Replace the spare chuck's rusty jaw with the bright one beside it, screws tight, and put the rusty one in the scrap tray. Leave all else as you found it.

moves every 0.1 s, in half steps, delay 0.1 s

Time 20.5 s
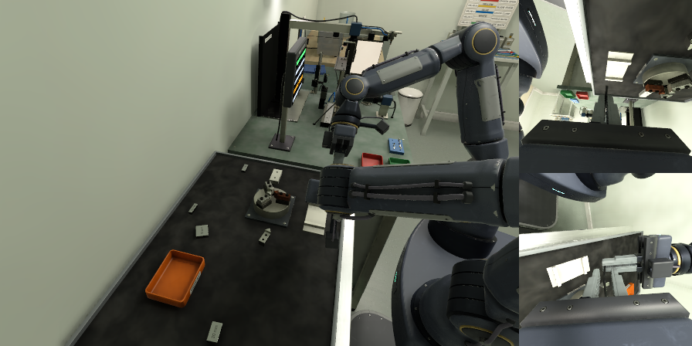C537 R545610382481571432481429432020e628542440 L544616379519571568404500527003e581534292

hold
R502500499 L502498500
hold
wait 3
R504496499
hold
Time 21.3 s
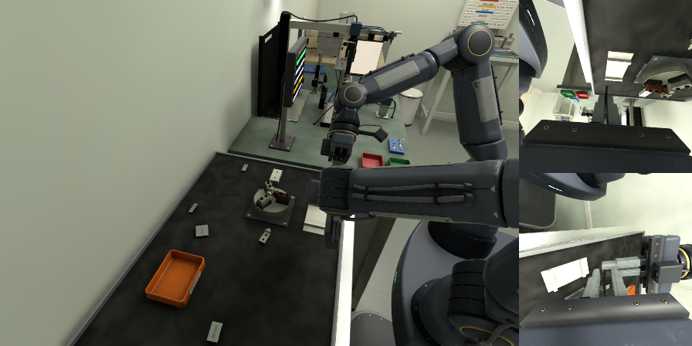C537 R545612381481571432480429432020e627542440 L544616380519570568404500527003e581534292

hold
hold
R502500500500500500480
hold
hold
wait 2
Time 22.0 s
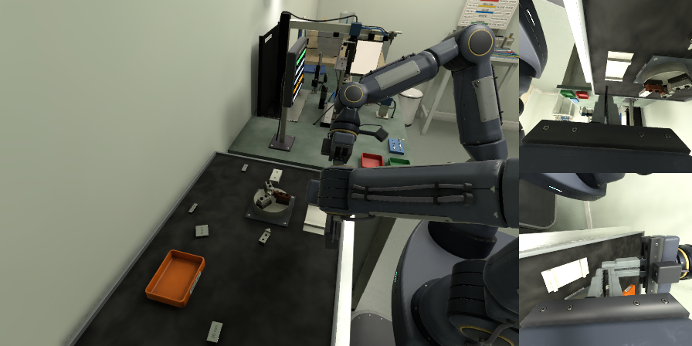C537 R545612381481571432480429432003e627542440 L544616379519570568404500527003e581534292

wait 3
L504500501500500500540
L504500501500500500540
R502496499500500502500 L504500501500500500540
L502500500500500500540
R502498499 L502500500500500500540
L502498499500500500540
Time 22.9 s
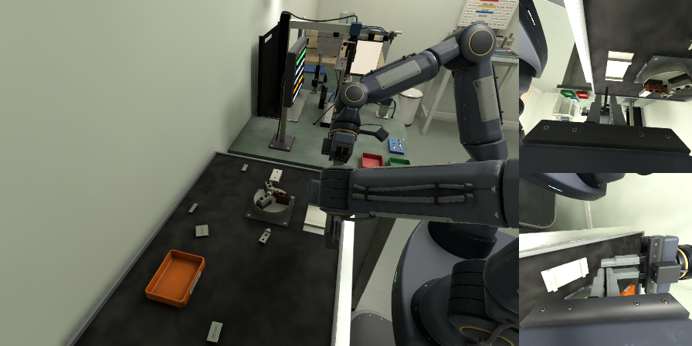C537 R545611381481570432481429432003e627542440 L544616380519570568404500527029e580534292

L502498499500500500540
L502498499500500500540
L502498500500500500535
hold
hold
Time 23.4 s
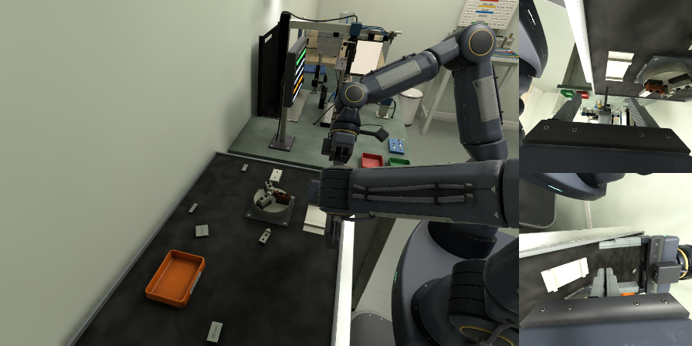C537 R545611381481570432481429432003e627542440 L544616380519570568404500527099e581534292

hold
R502498500 L500486485
R503494503 L492464465
R492492508502516492500 L473458446494488499500
R471494517505546479500 L448472437484466492500
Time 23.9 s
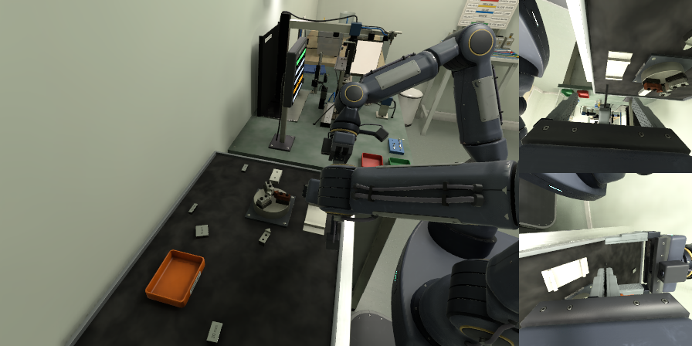C537 R544611382479571433476430433003e628542439 L542610373517571568403501524100e586533289

R457496522508568469500 L430490435477448486500
R452496525509576465500 L422494433475442485500
R453496523509578465500 L425494431474442487500
R457496524509576465500 L427494432474442487500
R458496526509578463500 L425492429473440485500
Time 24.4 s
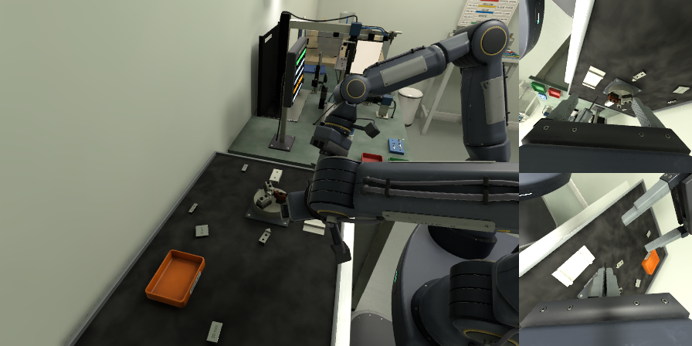C537 R533610388467583455425448458003e625537427 L524608357498583556403513478100e590533288

R458496526509578465500 L427492430473440485500
R459496524511578466500 L427494430472440487500
R463496524511576466500 L431494431474442487500
R465496524509578463500 L430492428474442487500
R465496524509578465500 L432492429474442487500
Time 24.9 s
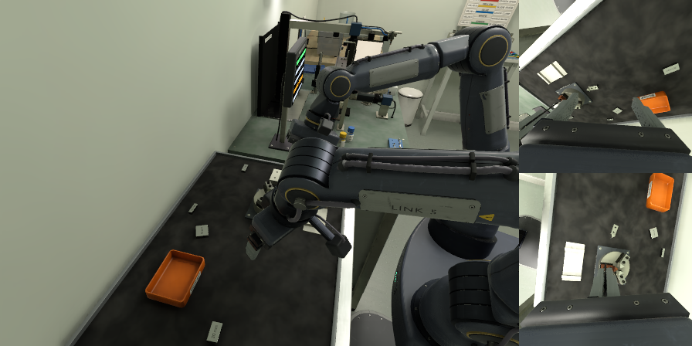C537 R522609394476596484404479518003e611539411 L504606338486594530431513429100e582534291

R463494524509578465500 L432490429473440485500
R465494522509578465500 L433490429473442485500
R475496516507560473500 L450492446480454491500
R492498508503530486500 L478496474491478496500
hold
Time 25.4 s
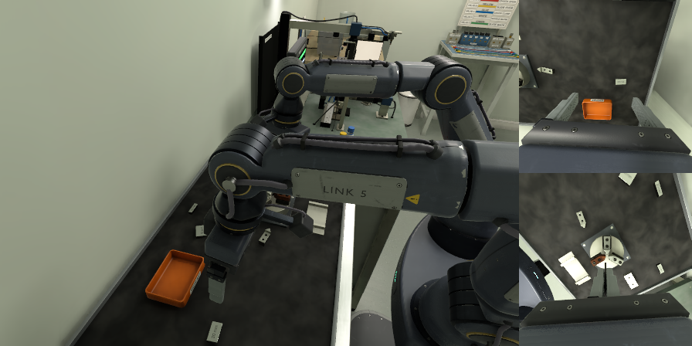C537 R513608399500600500429500571003e592553401 L488605321490599504472501404100e568536296

L506496501
R502500500 L503498503500500502500
hold
hold
hold
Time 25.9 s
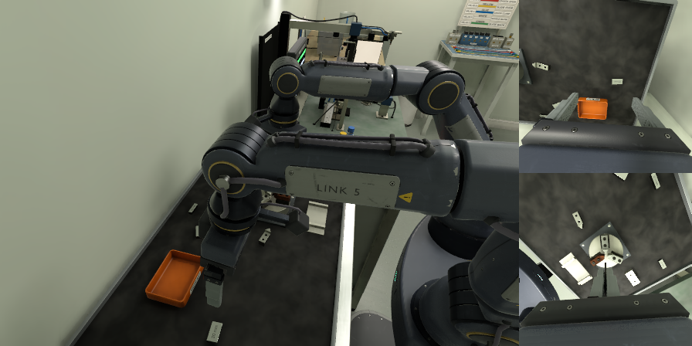C537 R513608400500600500430500572003e592553401 L488605321490599503473500404100e568536296

hold
R503496503 L506496501
hold
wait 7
R517506490500522500500
R530512481500542500500
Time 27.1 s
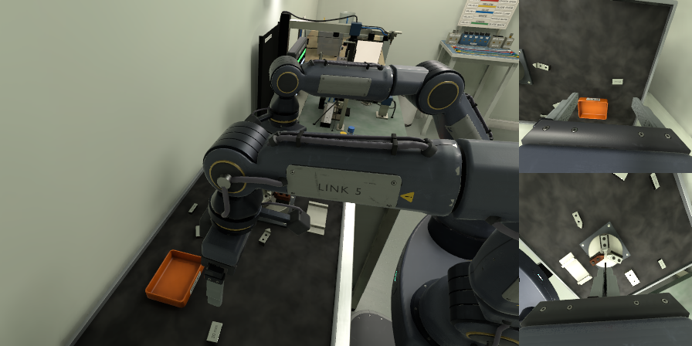C537 R513608400500600500431500573003e593552400 L488604321490599503473500404100e569536296

R535514476500552500500 L504498501
R532514479500548500500
R522512487500532500500
R509508496
R504510499
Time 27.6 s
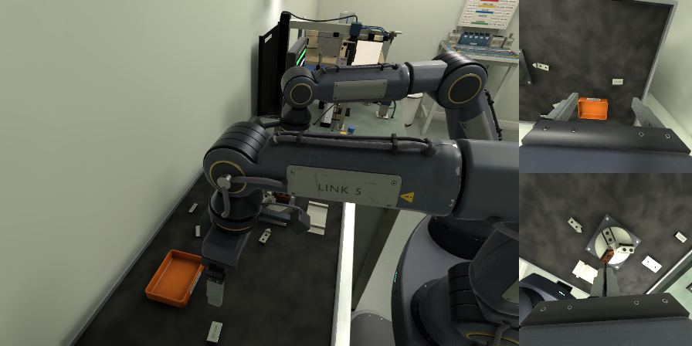C537 R520612395500600500462500593003e598547397 L488605321490599503473500404100e569536296

R502512500
hold
hold
hold
R502506500500454500500
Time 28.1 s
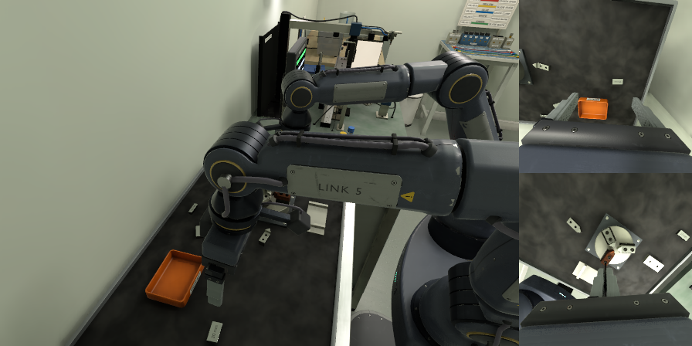C537 R520613395500600500462500593003e598547397 L488605322490599503473500404100e569536296

R502508500500410500500
R504506501500390500500
R504506501500388500500
R504502501500388500500
R504502501500396500500e494506531
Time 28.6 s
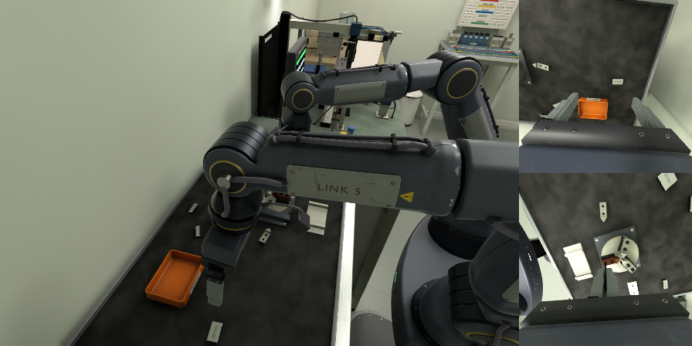C537 R520614395500600501401500516003e598548402 L488605322490599503473500404100e569536296

R504502501498434500500
hold
R502502500500494500500
hold
hold
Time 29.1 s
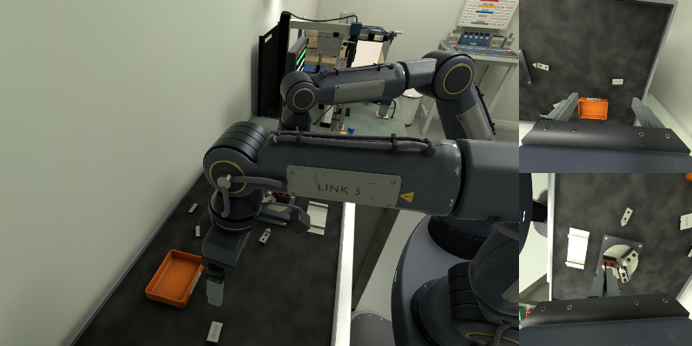C537 R520614395500600500400500496003e598548405 L488604321490599503473500404100e569536296

R504500501500456500500
R504498501500412500500
R504498501500394500500
R504498501498394500500
R504498501500392500500
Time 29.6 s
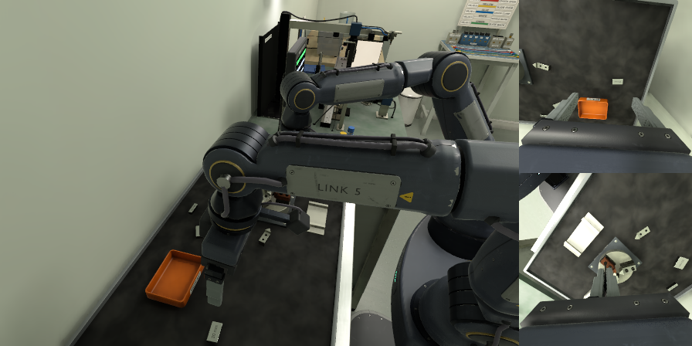C537 R520614395500600500433500425003e597549410 L488605322490599503473500404100e569536296

R504498501500390500500
R504498501500392500500
R504498501500392500500
R504498501500390500500
R504498501500390500500
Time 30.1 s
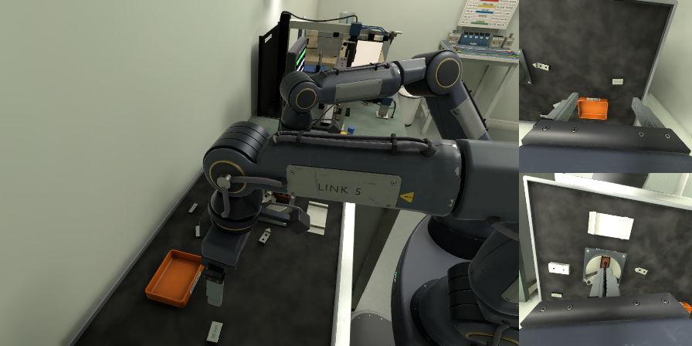C537 R520614395500600500517500401003e596551415 L488604322490599503473500404100e569536296

R503498503500392498500
R504498501500390500500
R503498503500390500500
R504498501500390500500
R503498503500390500500
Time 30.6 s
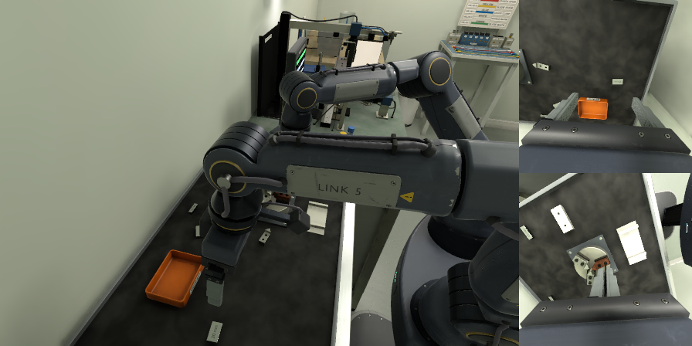C537 R520614395500600500592500460003e595553420 L488605321490599503473500404100e569536296

R503498503500390500500
R503498503500390500500
R502498500502392500500
R502500500502392500500e489518518
R502500500500392500500
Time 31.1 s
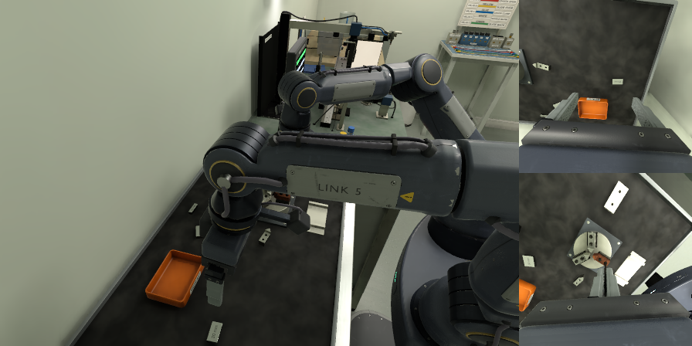C537 R520614395500600500583499556003e593557424 L488604321490599503473500404100e569536296

R501502502500390500500
R504502501500390502500
R504502501500392502500
R502502500500398500500
R502502500500434500500
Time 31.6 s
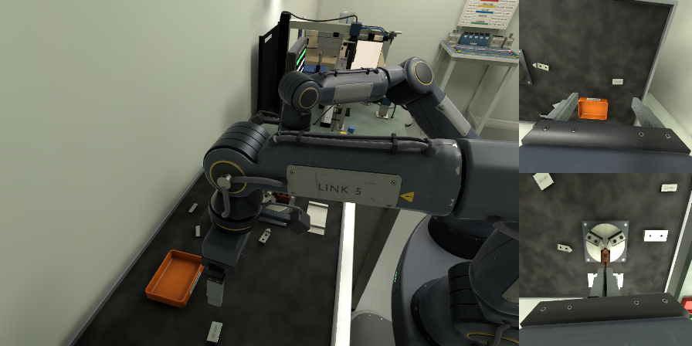C537 R520614395500600500501500600003e591560428 L488605322490599503473500404100e569536296

R502502500500474500500
hold
hold
R502496500
R502490500500508500500
R504488501500546502500
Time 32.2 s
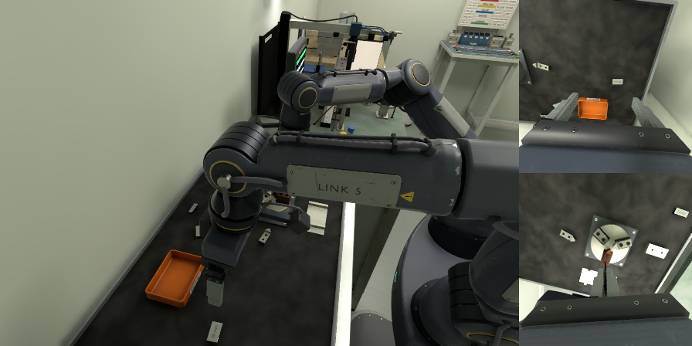C537 R520614395501600500489500599003e591561427 L488605322490599503473500404100e569536296

R504490501500588502500
R504496501500608500500
R502498500500612500500
R502498500502612500500e503492488
R504498501500610500500
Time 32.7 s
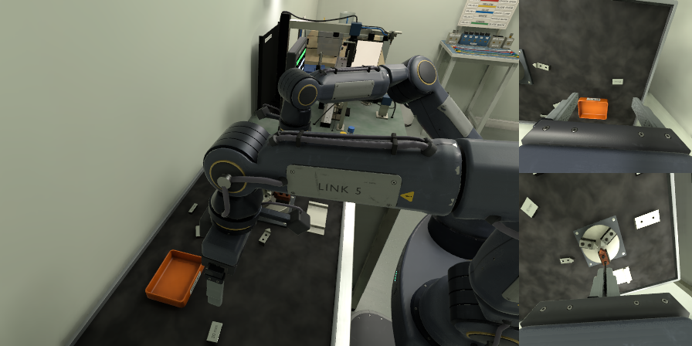C537 R520612395500600500566500575003e593557425 L488605321490599503473500404100e569536296

R504500501500612500500
R504498499500610500500
R504498499500612500500
R504498501500612500500
R504498501500612500500
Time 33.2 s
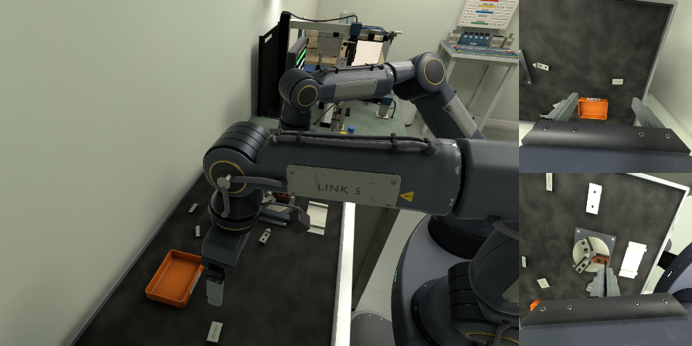C537 R520613395500600500599500483003e594554420 L488605321490599503473500404100e569536296

R502498500500612500500
R504498501500610500500
R504500501500614500500
R504498499500612502500
R502498500500612502500
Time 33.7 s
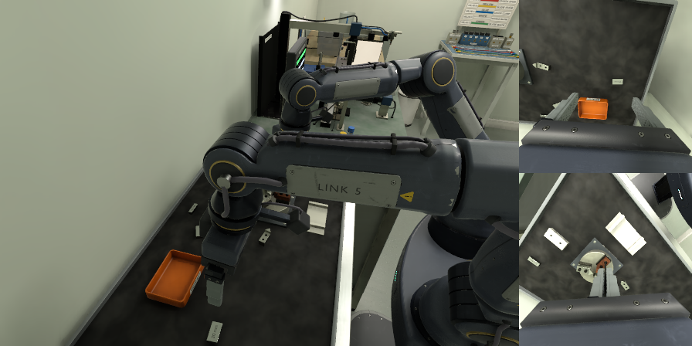C537 R520613395500600500537500407003e596551415 L488605322490599503473500404100e569536296

R502498500500610500500
R502500500498612500500
R504498499500610500500
R504498501500612500500
R502498500500612500500
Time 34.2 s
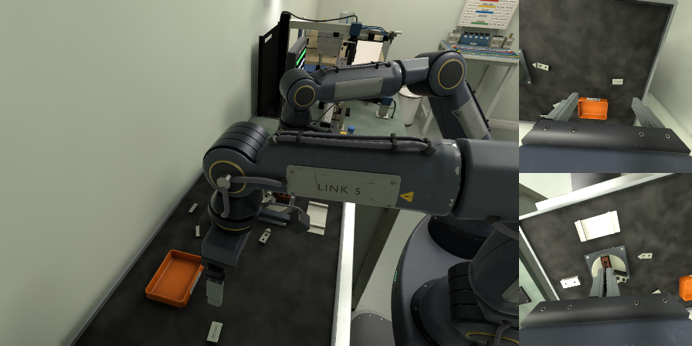C537 R520613395500600500432500427003e597549409 L488605322490599503473500404100e569536296

R502498500500612502500
R502498500500612502500e502498484
R504498501500612500500
R504500501500614500500
R502502499500602500500
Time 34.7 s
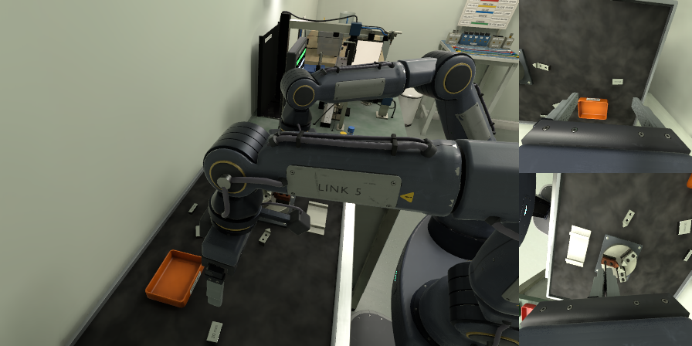C537 R520613395500600500401500511003e598548404 L488605322490599503473500404100e569536296

R504504501500566500500
R502506500
hold
hold
R504498501500500502500
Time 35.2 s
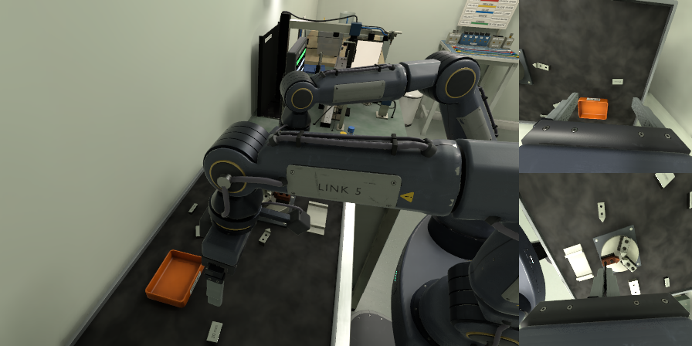C537 R520614395500600500412500548003e598548402 L488604322490599503473500404100e569536296

hold
hold
R502498500500456500500
R502500500500410500500
R504500501500388500500
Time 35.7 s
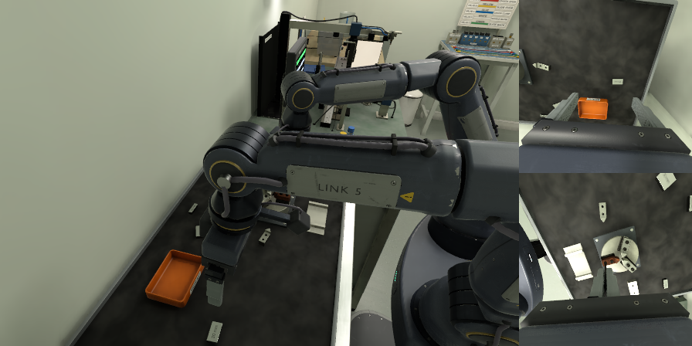C537 R520614395500600500404500528003e598548404 L488605321490599503473500404100e569536296

R504500501500390500500
R504500501500388500500
R504500501500390500500
R504498501500388500500
R504498501500390500500
